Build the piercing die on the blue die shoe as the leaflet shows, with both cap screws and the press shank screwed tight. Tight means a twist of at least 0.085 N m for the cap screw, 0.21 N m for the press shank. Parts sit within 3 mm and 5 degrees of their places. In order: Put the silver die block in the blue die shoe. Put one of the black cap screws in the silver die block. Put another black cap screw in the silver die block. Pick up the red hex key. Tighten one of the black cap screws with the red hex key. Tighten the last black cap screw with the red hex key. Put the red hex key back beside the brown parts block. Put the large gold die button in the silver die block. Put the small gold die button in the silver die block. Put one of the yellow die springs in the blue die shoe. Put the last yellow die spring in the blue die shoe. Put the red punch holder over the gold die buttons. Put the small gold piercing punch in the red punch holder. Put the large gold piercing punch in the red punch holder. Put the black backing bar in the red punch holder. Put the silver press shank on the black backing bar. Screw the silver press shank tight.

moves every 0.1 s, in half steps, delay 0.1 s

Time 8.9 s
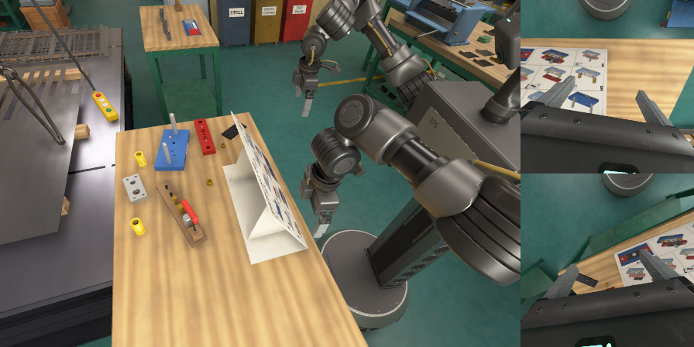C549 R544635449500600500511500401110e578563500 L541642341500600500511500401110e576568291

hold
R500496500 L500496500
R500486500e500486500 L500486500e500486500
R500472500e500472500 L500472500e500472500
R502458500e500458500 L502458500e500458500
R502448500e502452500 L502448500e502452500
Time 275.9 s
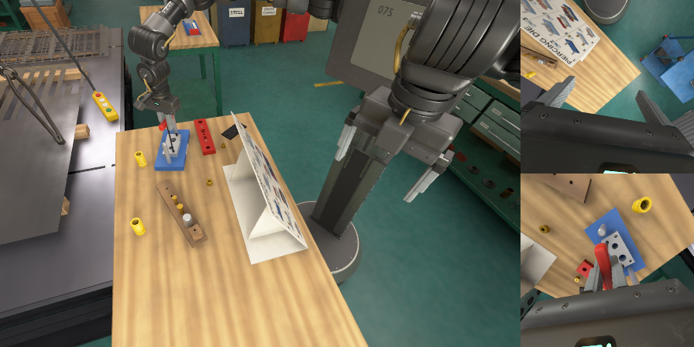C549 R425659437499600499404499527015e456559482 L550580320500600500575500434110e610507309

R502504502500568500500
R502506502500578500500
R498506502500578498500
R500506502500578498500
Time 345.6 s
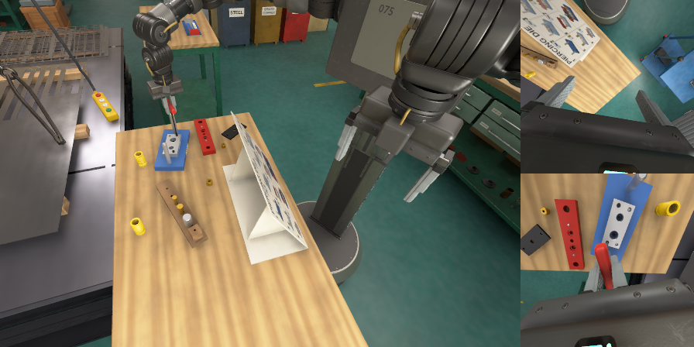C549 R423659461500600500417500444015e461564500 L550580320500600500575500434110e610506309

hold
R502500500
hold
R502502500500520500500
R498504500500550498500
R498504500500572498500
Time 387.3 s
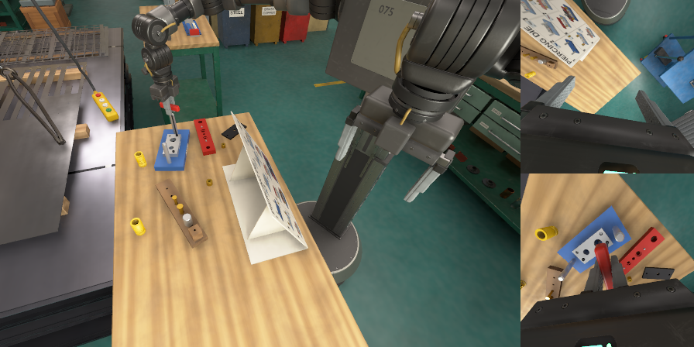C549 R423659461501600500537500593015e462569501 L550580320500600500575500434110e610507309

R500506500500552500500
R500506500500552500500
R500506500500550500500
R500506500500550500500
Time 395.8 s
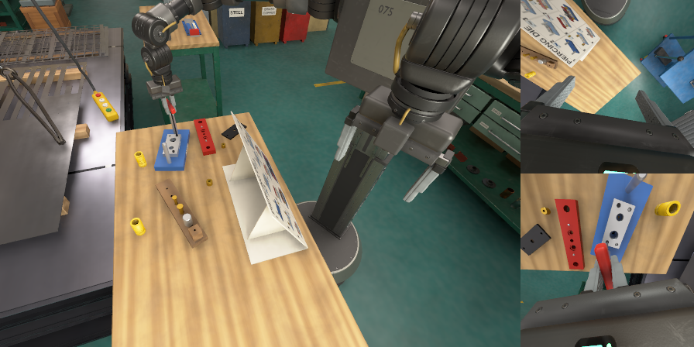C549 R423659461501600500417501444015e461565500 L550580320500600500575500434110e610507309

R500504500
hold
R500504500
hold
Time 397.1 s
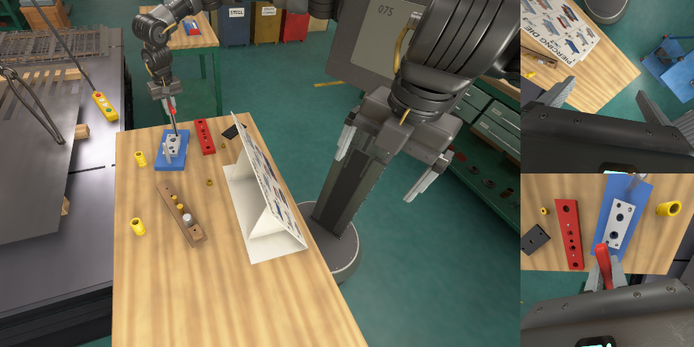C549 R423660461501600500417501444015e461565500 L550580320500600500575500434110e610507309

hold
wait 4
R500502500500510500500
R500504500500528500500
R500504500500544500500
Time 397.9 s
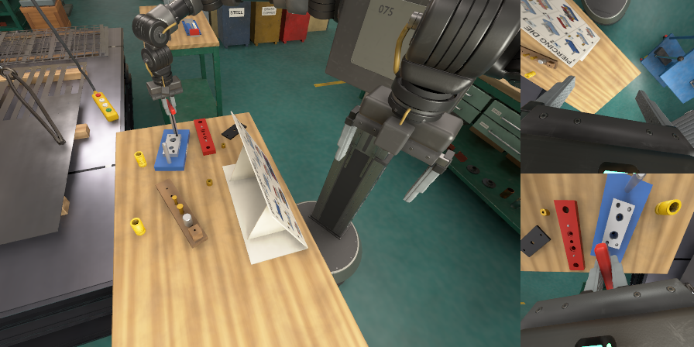C549 R423660461501600500415501447015e461565500 L550580320500600500575500434110e610507309

R500506500500552500500
R500506500500552500500
R500506500500552500500
R500506500500552500500
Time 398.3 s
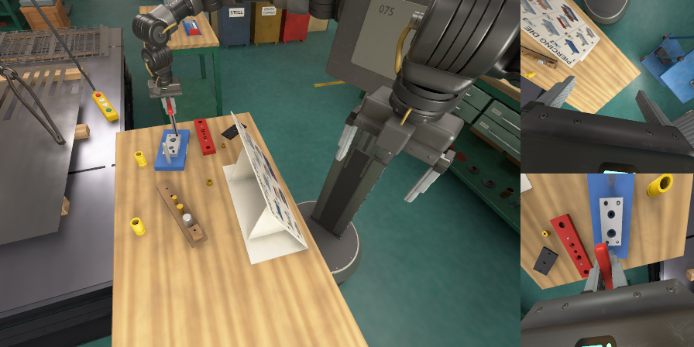C549 R423660461501600500403501477015e461566500 L550580320500600500575500434110e610507309

R500506500500552500500
R500506500500552500500
R500506500500552500500
R500504500500552500500
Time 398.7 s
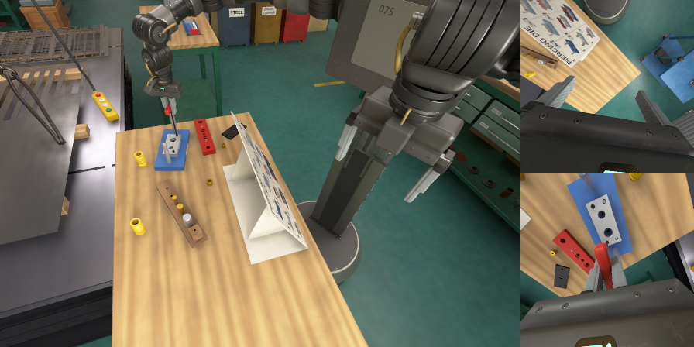C549 R423660461501600500401501512015e461566500 L550580320500600500575500434110e610507309

R500506500500550500500
R500506500500552500500
R500506500500552500500
R500506500500552500500
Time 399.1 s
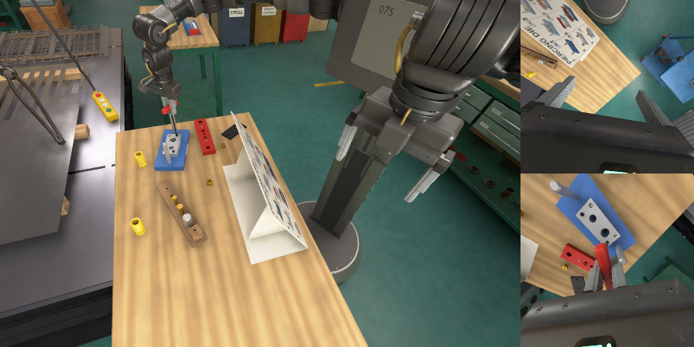C549 R423660461501600500410501544015e461567500 L550580320500600500575500434110e610507309

R500506500500552500500
R500506500500552500500
R500506500500552500500
R498500500500484500500
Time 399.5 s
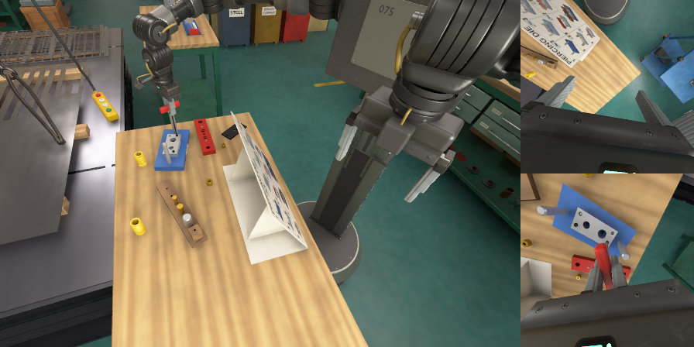C549 R423660461500600500430500571015e462568501 L550580320500600500575500434110e610507309

hold
hold
hold
hold
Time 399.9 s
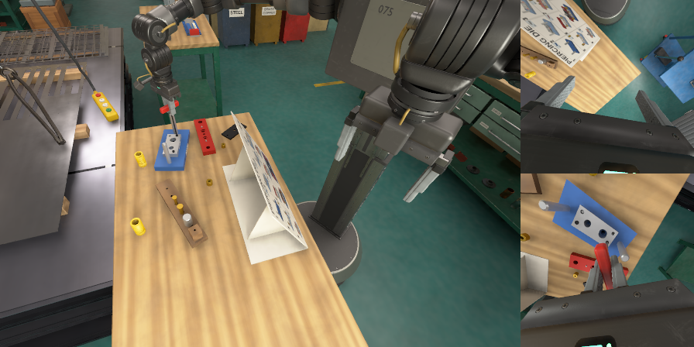C549 R423660461501600500422501563015e462568501 L550580320500600500575500434110e610507309

R500502500
R498502500500504500500
R500504500500506500500
R500504500500508500500
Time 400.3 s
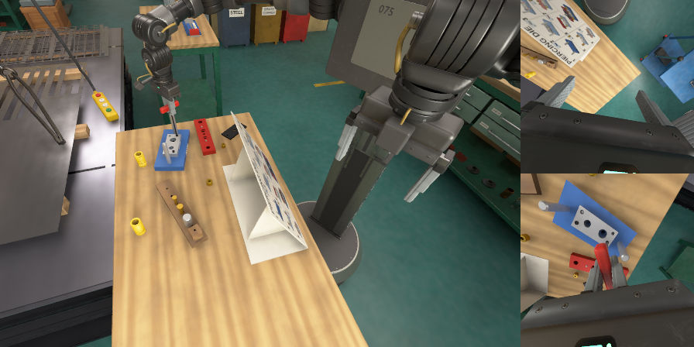C549 R423660461501600500423501564015e462568500 L550580320500600500575500434110e610507309

R502504500500508502500
R498504500500508500500
R498504500500508500500
R498504500500506500500
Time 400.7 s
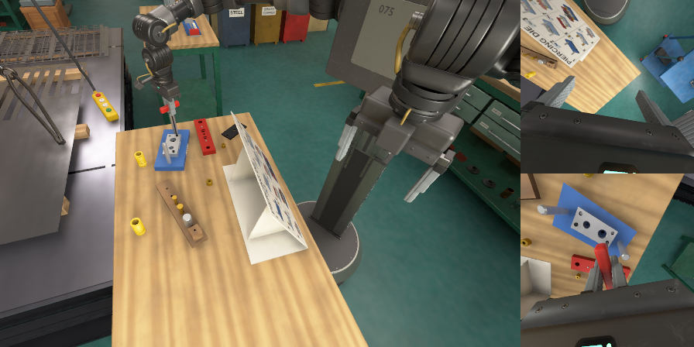C549 R423660461501600500426501568015e462568501 L550580320500600500575500434110e610507309

R500504500500504502500
hold
R498504500500502500500
hold
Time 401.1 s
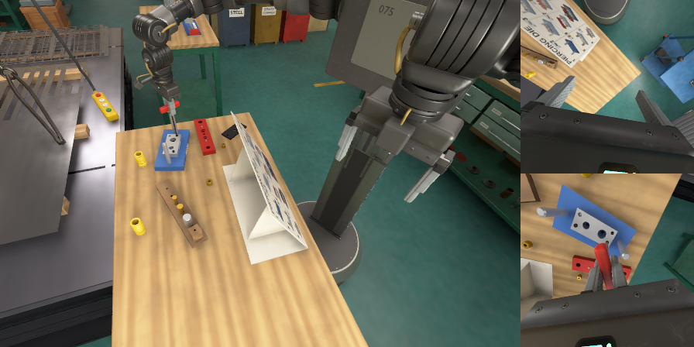C549 R423660461501600500428500569015e462568501 L550580320500600500575500434110e610507309

hold
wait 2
R500504500500502502500
hold
R498506500500504500500
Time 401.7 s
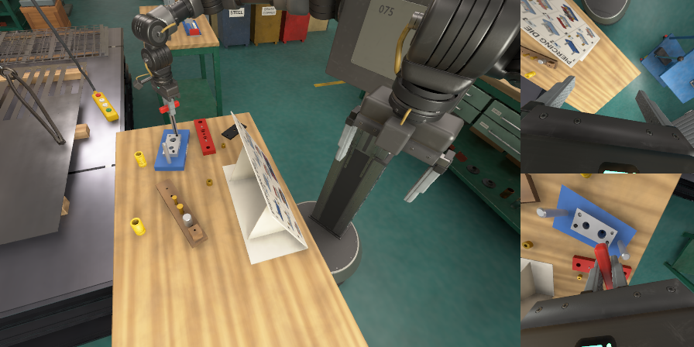C549 R423660461501600500429501570015e461568500 L550580320500600500575500434110e610507309

R498504500500504500500
hold
hold
hold
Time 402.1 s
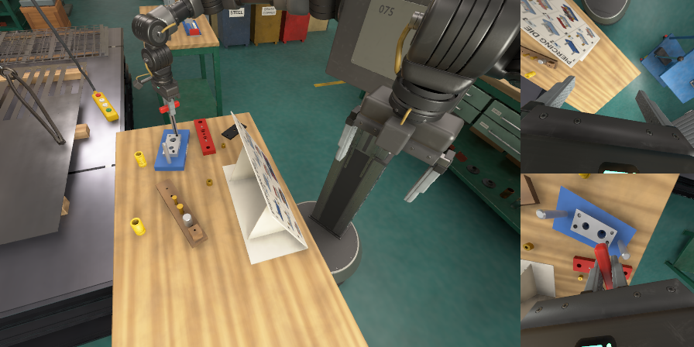C549 R423660461501600500430500571015e462568500 L550580320500600500575500434110e610507309

R500506500
hold
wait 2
R498504500500502500500
hold
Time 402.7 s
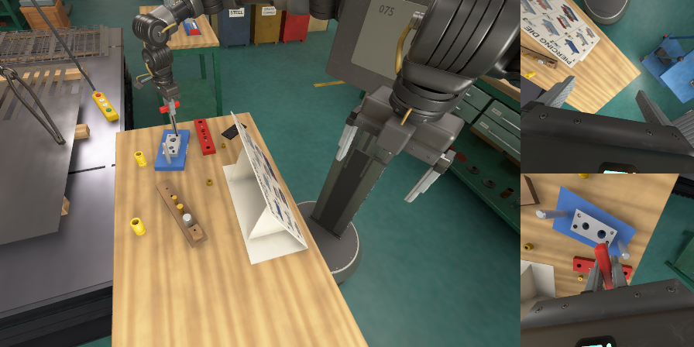C549 R423660461500600500430500572015e462568500 L550580320500600500575500434110e610507309

R498504500500504500500
hold
hold
hold
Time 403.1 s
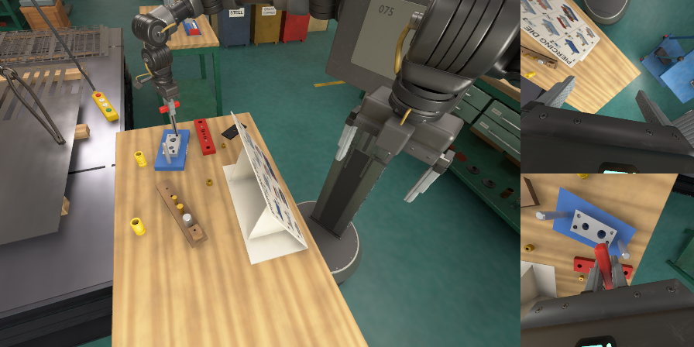C549 R423660461501600500431501573015e462568500 L550580320500600500575500434110e610507309

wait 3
R498504500500502500500
hold
R500504500500504502500
R500504500500504502500
hold
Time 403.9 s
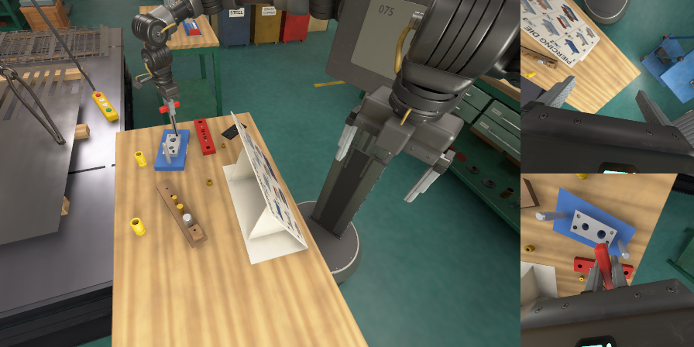C549 R423660461501600500432500574015e462568500 L550580320500600500575500434110e610507309

R498504500500502500500
hold
hold
R500506500
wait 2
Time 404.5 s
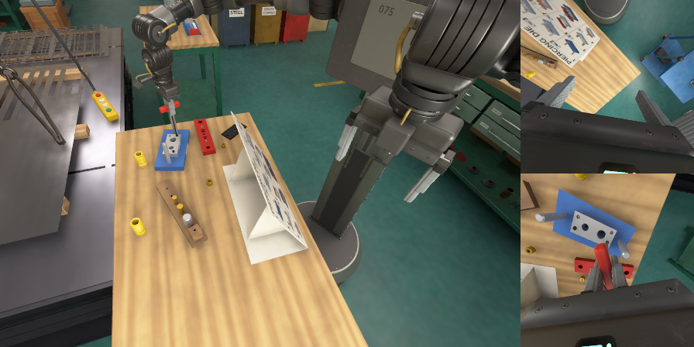C549 R423660461501600500433500575015e462568500 L550580320500600500575500434110e610507309

R498504500
R498504500500502500500
R498504500500504500500
R498504500500504500500
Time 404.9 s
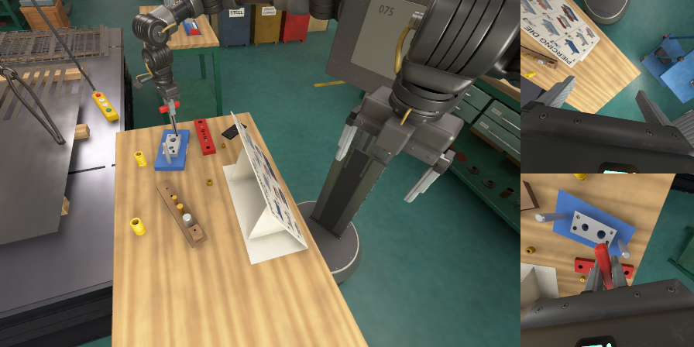C549 R423660461501600500434500575015e462568501 L550580320500600500575500434110e610507309

R498504500500504500500
hold
hold
hold
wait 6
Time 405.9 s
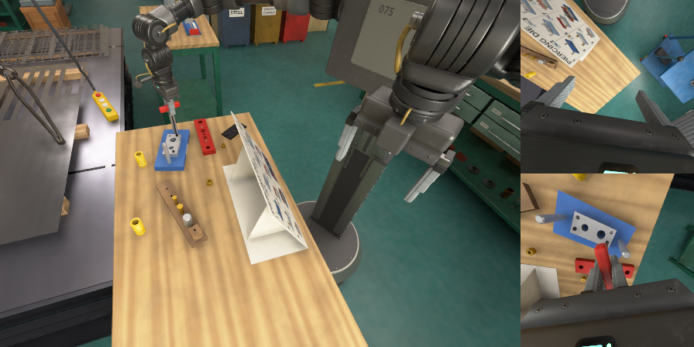C549 R423660461501600500435500576015e462568501 L550580320500600500575500434110e610507309

hold
R498504500500494500500
R498502500500488500500
R498498500500486500500
R498490500
R500482500
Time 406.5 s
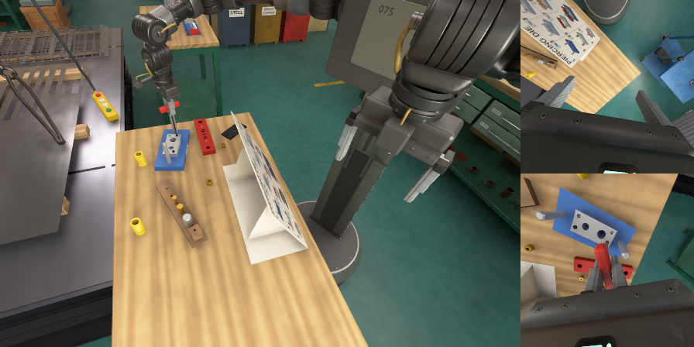C549 R423660461501600500431501572015e462568500 L550580320500600500575500434110e610507309

R502476500
R504474499
R502474500
R500482500
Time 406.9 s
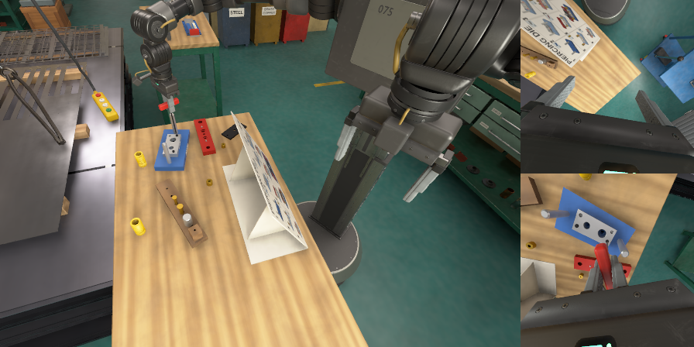C549 R423656461501600500430500571015e462567502 L550580320500600500575500434110e610507309

hold
hold
hold
hold
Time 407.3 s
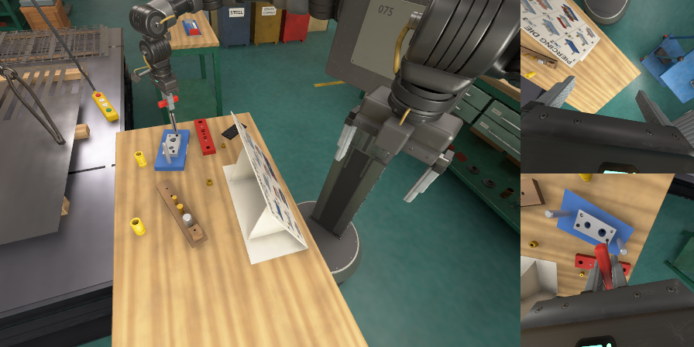C549 R423654461501600500430500571015e462566502 L550580320500600500575500434110e610507309

R508498487500492500500
R517496471500484502500
R528492451500472502500
R532488438500464500500e490490473
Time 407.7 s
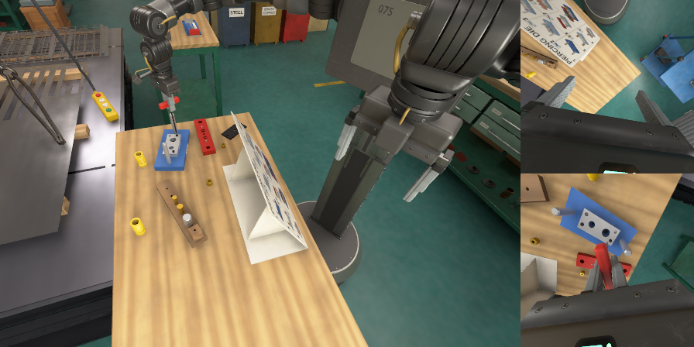C549 R425653458500600500425500566015e462566501 L550580321500600500575500434110e610507309

R539488431500460500500e486482466
R539488427500458500500
R541490426500460500500e487482458
R536490425500460498500e486478450
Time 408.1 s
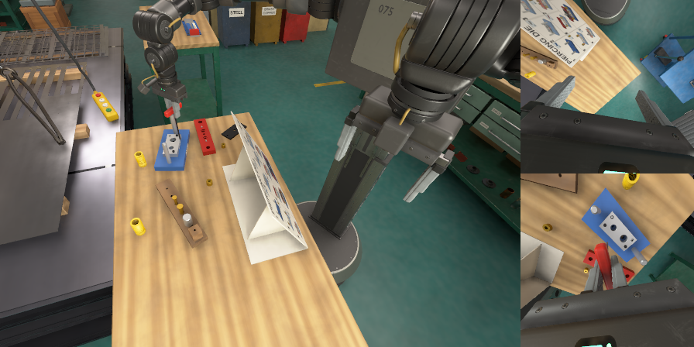C549 R432651444500600500410499544015e459564495 L550580320500600500575500434110e610506309

R536494425498464500500
R530500424500470500500e486490438
R525502421500472500500
R523500417500472500500e489482423
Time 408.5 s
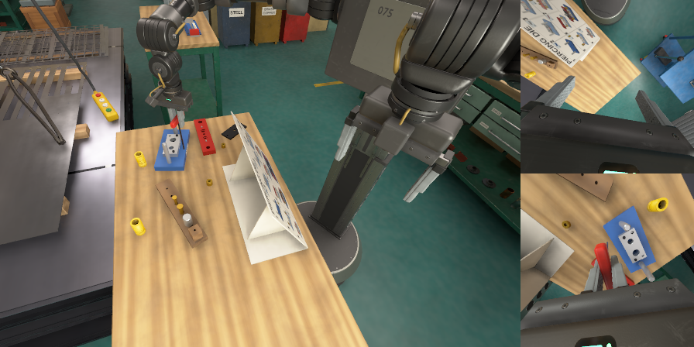C549 R438651430500600500403500523015e457561485 L550580321500600500575500434110e610507309

R523498421500472500500
R523496419500472500500
R525498421500472500500
R525498421500472500500
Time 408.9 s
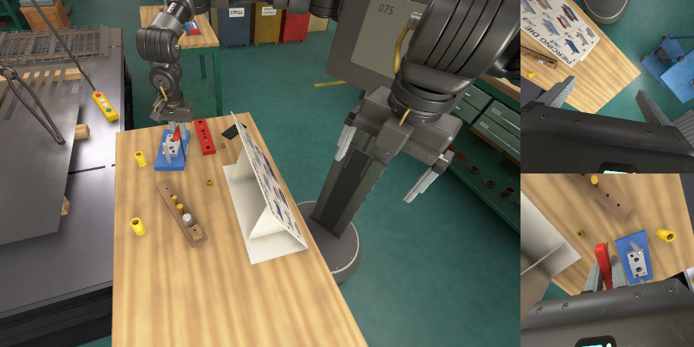C549 R443651414500600500400500504015e455559470 L550580320500600500575500434110e610506309

R525498419498470500500e505486420
R525498419498470500500
R524496415500472500500
R525498419500472500500
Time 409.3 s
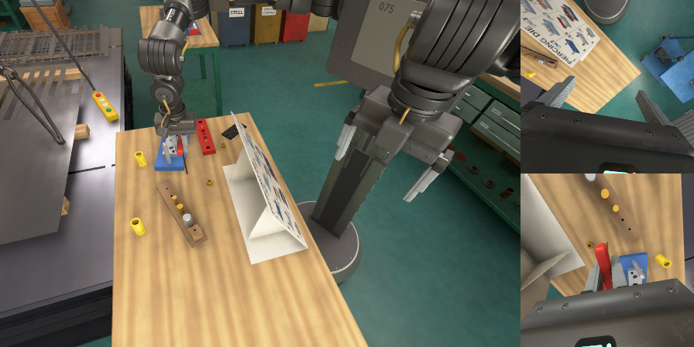C549 R447650399500600500401500484015e456557456 L550580320500600500575500434110e610506309

R523498417500472500500
R521498418500472500500
R523498419500472500500
R527498420498472502500
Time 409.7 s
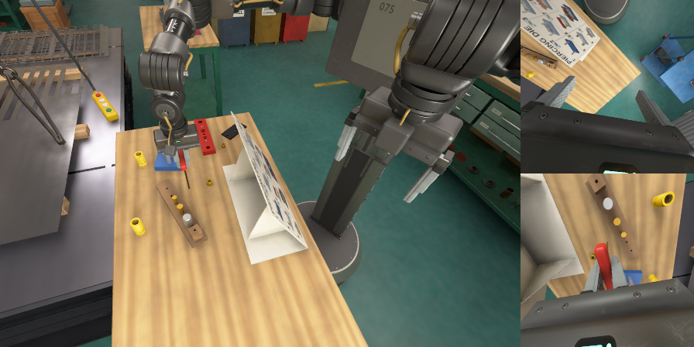C549 R452650383500600500406500466015e459557440 L550580320500600500575500434110e610506308

R526498423498472502500
R523496421500472500500
R523498419500474500500
R523504417500478500500
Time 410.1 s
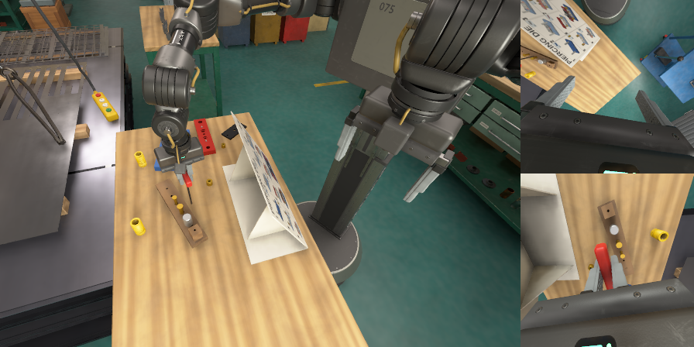C549 R456650367500600500414500449015e465557425 L550580320500600500575500434110e610506308

R519510418500484500500
R518514422500490500500
R514520447498494502500
R510526474
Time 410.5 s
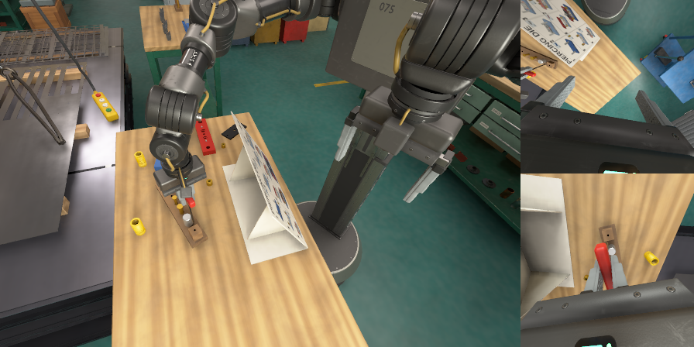C549 R460652352500600500420501441015e477559408 L550580320500600500575500434110e610506308

R501520496
hold
hold
hold
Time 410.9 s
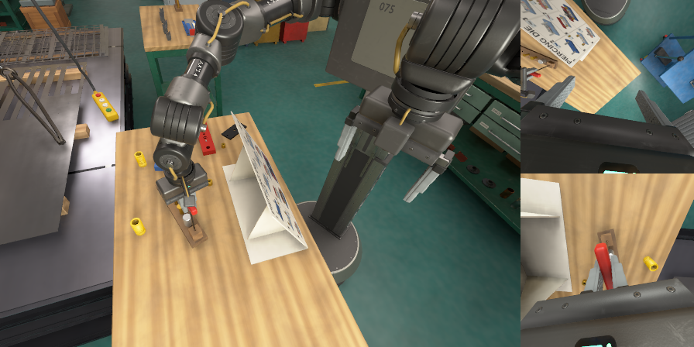C549 R461655350499600500420499440015e480562404 L550580321500600500575500434110e610506308

R502500500
hold
hold
R500494502 L500494502
